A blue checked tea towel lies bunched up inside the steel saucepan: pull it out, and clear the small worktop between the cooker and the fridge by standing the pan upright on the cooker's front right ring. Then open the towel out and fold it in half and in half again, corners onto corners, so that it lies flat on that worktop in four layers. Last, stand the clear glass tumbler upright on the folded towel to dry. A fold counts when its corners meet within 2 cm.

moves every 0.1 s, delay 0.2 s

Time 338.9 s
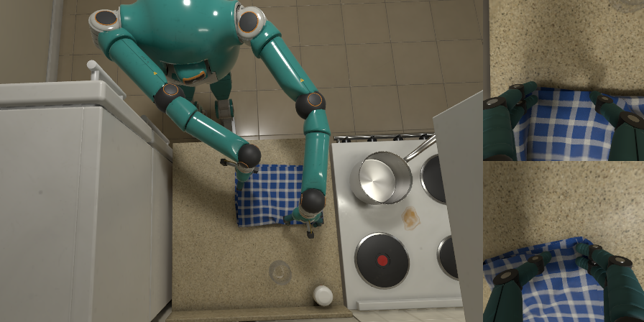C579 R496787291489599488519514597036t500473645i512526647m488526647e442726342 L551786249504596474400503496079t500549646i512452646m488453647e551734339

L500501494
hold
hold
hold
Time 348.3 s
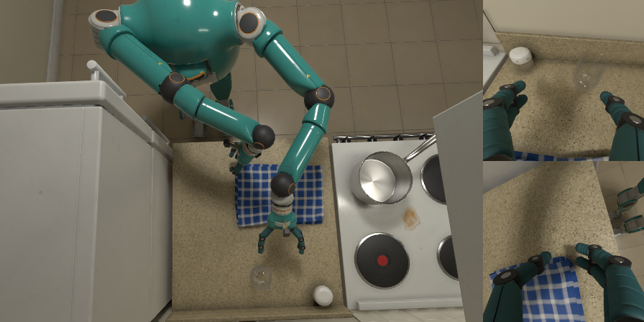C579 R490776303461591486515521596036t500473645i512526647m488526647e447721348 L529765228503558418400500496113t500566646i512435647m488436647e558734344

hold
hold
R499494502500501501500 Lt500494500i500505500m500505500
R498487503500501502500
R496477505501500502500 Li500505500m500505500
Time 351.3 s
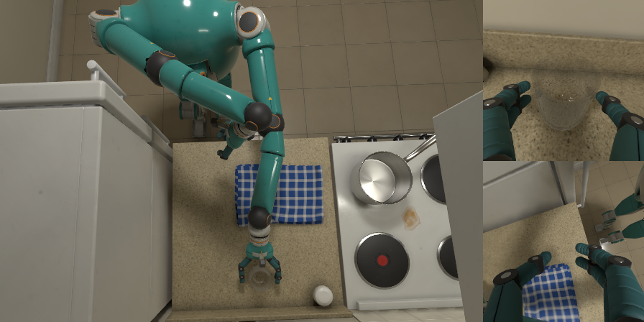C579 R482739310456590493517516597036t500473645i512526647m488526647e444699352 L512779203503551414400500497098t500558645i512443647m488442647e520743327

Lt500498500i500504500m500504500
Li500504500m500504500
Lt500497500i500504500m500504500
Lt500497500i500505500m500504500
Lt500497500i500505500m500504500
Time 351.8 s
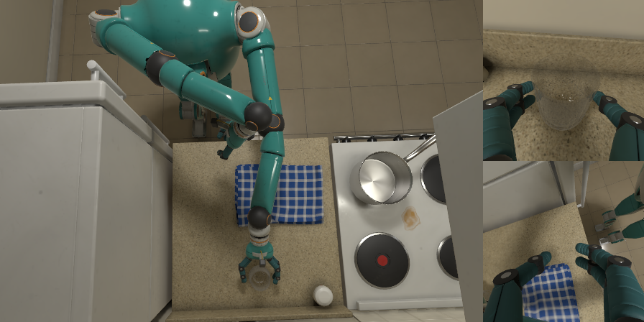C579 R482739310456590493517516597036t500473645i512526647m488526647e444699352 L512779203503551414400500497086t500553645i512450647m488449647e520743327

Lt500497500i500505500m500505500
Lt500497500i500505500m500505500
Lt500497500i500505500m500505500
Lt500497500i500505500m500505500
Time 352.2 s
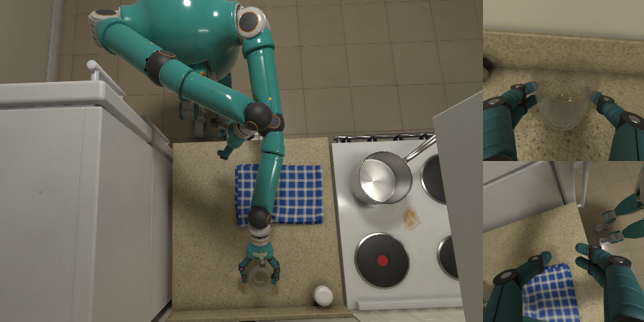C579 R482739310456590493517516597036t500473645i512526647m488526647e444699352 L512779203503551414400500497078t500549645i512455647m488454647e520743327

Lt500496500i500505500m500505500
Lt500496500i500505500m500500499
Lt500495500i500505500m500499500
Lt500495500i500505500
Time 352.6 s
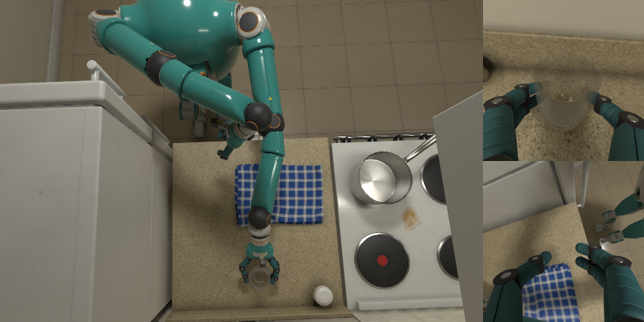C579 R482739310456590493517516597036t500473645i512526647m488526647e444699352 L512779203503551414400500497069t500545645i512461647m488458647e520743327

Lt500499500i500501500m500501500
Lt500494500i500506499m500506500
Lt500487499i500511498m500511499
Lt500483498i500515498m500514499
Li500514498
Lt500482497i500515498m500514499
hold
Lm500514498
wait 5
L500491501
L500482502
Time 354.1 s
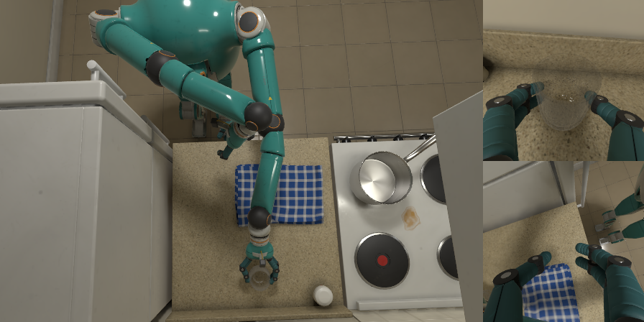C579 R482739310456590493517516597036t500473645i512526647m488526647e444699352 L512779203503551414400500497063t500541646i512463647m488459647e520743327

L500476502
L501478505
L502480510
L505483516500499500500
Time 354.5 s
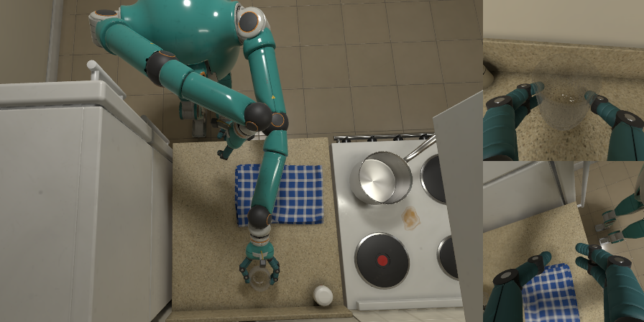C579 R482739310456590493517516597036t500473645i512526647m488526647e444699352 L512773203503551414400500496063t500541646i512463647m488459647e523741327

L509490527500498500500
L512495536500498500500
L513498541500498500500
L513498543500498500500
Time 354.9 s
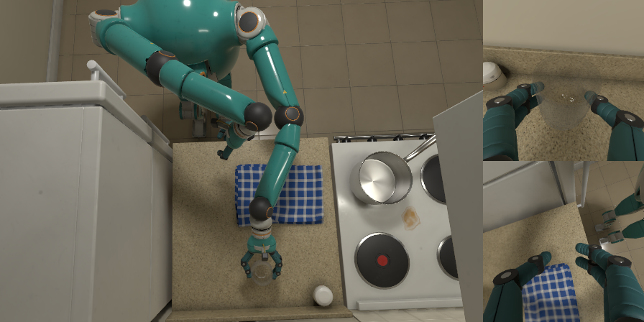C579 R482739310456590493517516597036t500473645i512526647m488526647e444699352 L514767211504551414400500495063t500541646i512463647m488459647e537738332

L514499544501497500500
L514499544501497500500e533492527
L514499544501498500500
L514498543500498501500
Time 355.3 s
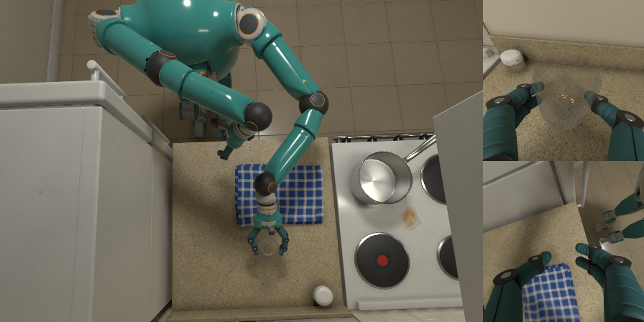C579 R482739310456590493517516597036t500473645i512526647m488526647e444699352 L520766229508551414400500491063t500541646i512463647m488459647e556737343

L514500544501497501500
L514499543501497500500
L514499543500497500500
L514499543500497500500
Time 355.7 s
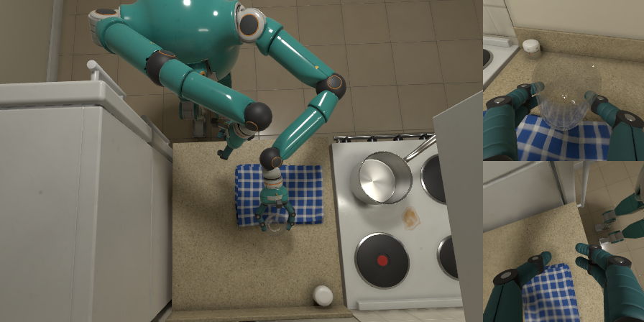C579 R482740310456590493517516597036t500473645i512526647m488526647e444699352 L526766249511551415401499487063t500541646i512463647m488459647e569734356

L512502538
L509507531501498500500
L507512524501498500500e507494515
L505515519500498500500
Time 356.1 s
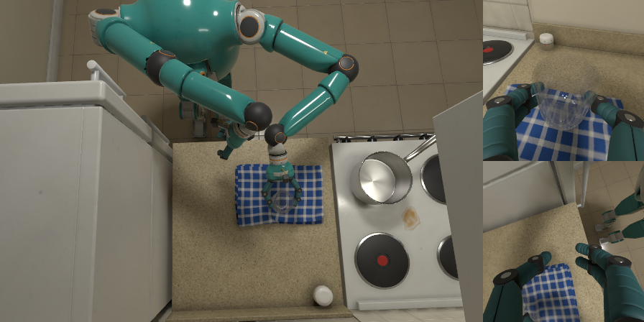C579 R482739310456590493517516597036t500473645i512526647m488526647e444698352 L532766267514551415401499483063t500541646i512463647m488459647e578730369

L504516516500498500500
L503515513500498500500
L501510508
L500504503501499500500
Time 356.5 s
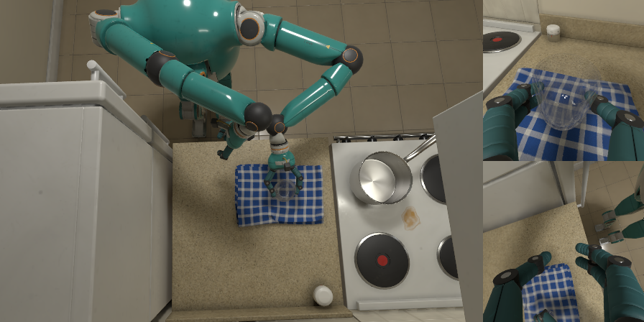C579 R482739310456590493517516597036t500473645i512526647m488526647e444699352 L535772276517551416402499480063t500541646i512463647m488459647e580729374

hold
L500499500
hold
hold
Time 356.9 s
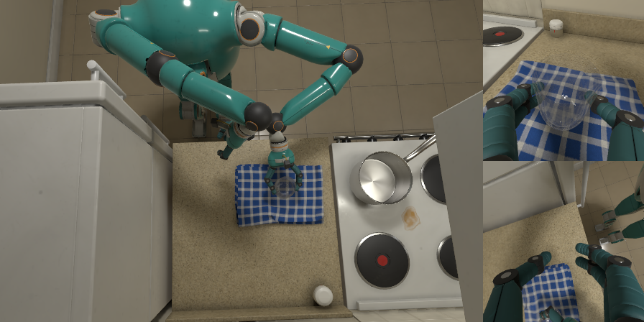C579 R482739310456590493517516597036t500473645i512526647m488526647e444699352 L535775278518552416402500479063t500541646i512463647m488459647e581730375

L500500500
L500502500
L500504500
L500504500
L500504501
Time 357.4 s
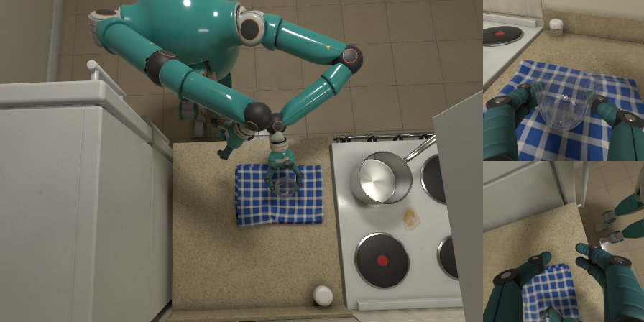C579 R482739310456590493517516597036t500473645i512526647m488526647e444699352 L535776278518552416402500479063t500541646i512463647m488459647e581730375

L500504501
L500504500
L500504500
L500504500
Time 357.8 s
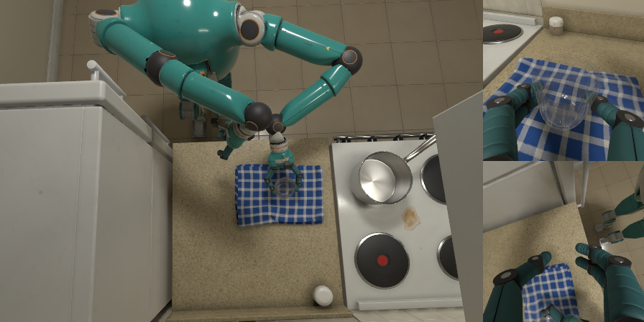C579 R482739310456590493517516597036t500473645i512526647m488526647e444699352 L535778278518552416402500479063t500541646i512463647m488459647e581731375

L500504501
L499505501
L500499500
hold
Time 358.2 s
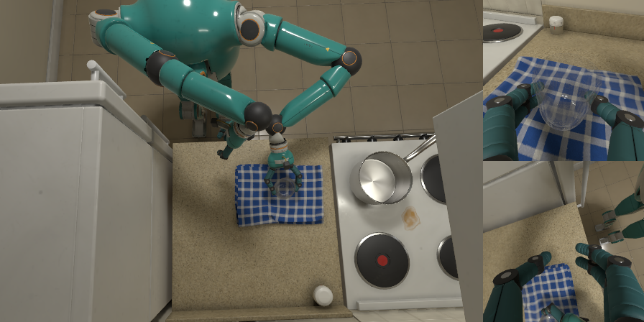C579 R482739310456590493517516597036t500473645i512526647m488526647e444699352 L535779278518551416402500479063t500541646i512463647m488459646e581732374

hold
hold
hold
hold
L500500500t500489499i500509499m500508500
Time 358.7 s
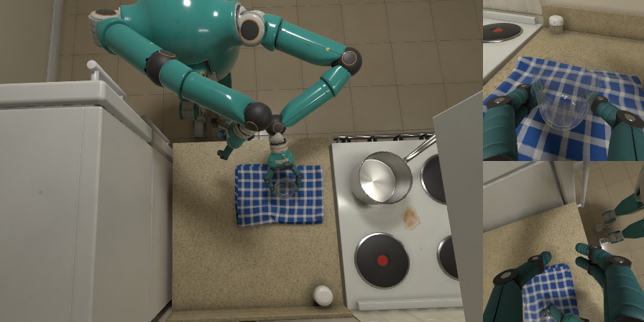C579 R482740310456590493517516597036t500473645i512526647m488526647e444699352 L535779278518552416402500479063t500541646i512463647m488459646e581732374

Lt500498500i500502500m500501500
L499500501t500501500i500499500m500499500
Lt500502500i500498500m500498500
Lt500503500i500497500m500497500
Lt500506500i500491500m500494500
Lt500514500i500482500m500486500
Lt500515500i500482500m500486500
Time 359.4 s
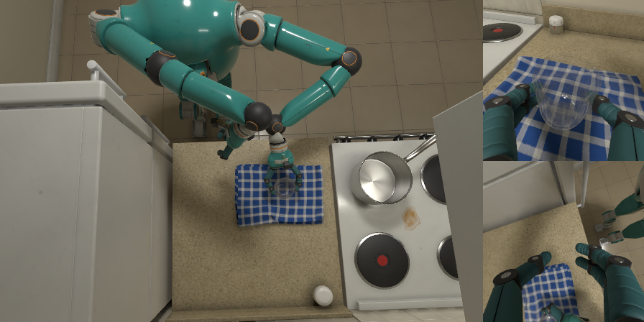C579 R482739310456590493517516597036t500473645i512526647m488526647e444699352 L535779278518552416402500479068t500544646i512460647m488457647e581732374

Lt500510500
Li500495499
hold
hold
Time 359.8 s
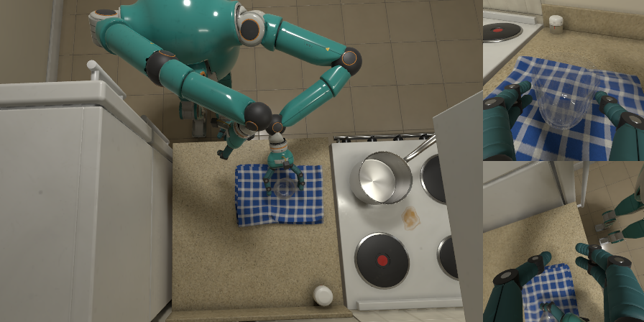C579 R482739310456590493517516597036t500473645i512526647m488526647e444699352 L535779278518552416402500479099t500559646i512442647m488443647e581732374

hold
hold
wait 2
L499492507
L498483514
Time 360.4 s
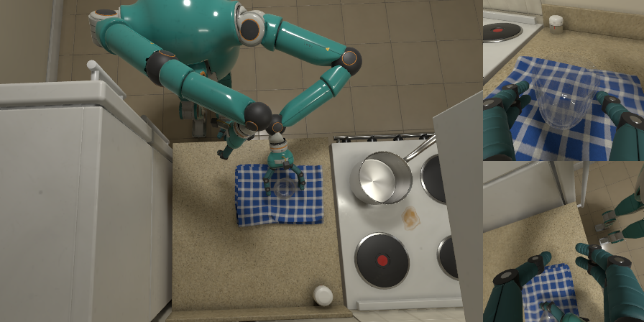C579 R482739310456590493517516597036t500473645i512526647m488526647e444699352 L535779278518552416402500479101t500560646i512441646m488441647e581732374

L497476519
L496475520
L498474519502500500500
L501470518504500501500
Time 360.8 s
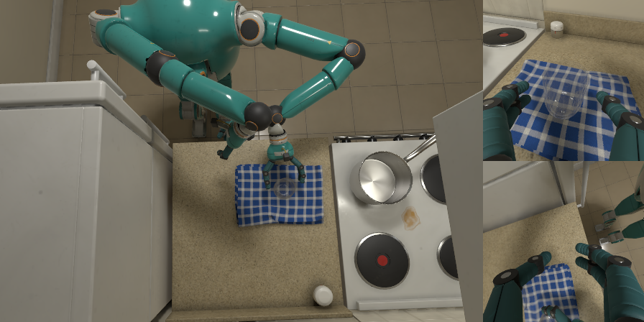C579 R482739310456590493517516597036t500473645i512526647m488526647e444699352 L534771285518552416402499479101t500560646i512441646m488441647e582727378

L506465519508500501500
L510460520513501502500
L514459519515501503500
L517460519516500503500
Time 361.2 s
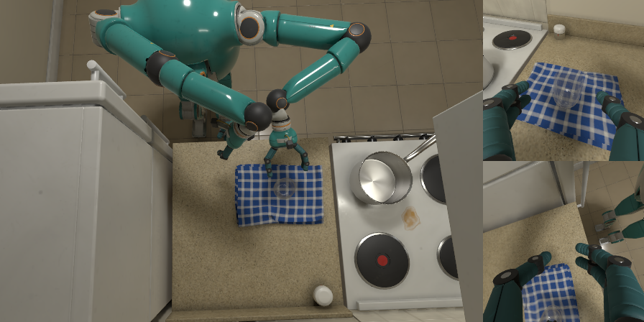C579 R482739310456590493517516597036t500473645i512526647m488526647e444699352 L536757294517559421402500479101t500560646i512441646m488441647e583717386

L520463518517500503500
L521466517517500504500
L517473514514500504500
L512481510510500502500
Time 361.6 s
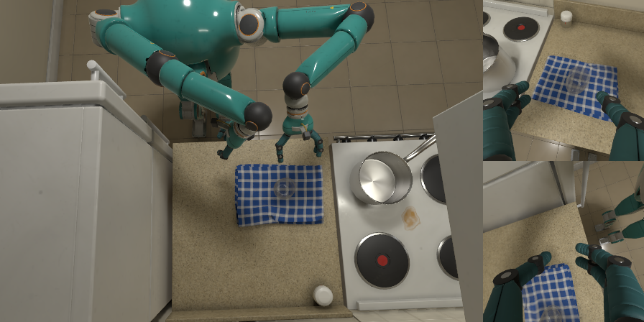C579 R482739310456590493517516597036t500473645i512526647m488526647e444699352 L544740302514577438402500479101t500560646i512441646m488441647e582708395

L506491505506500501500
hold
L500500500
hold
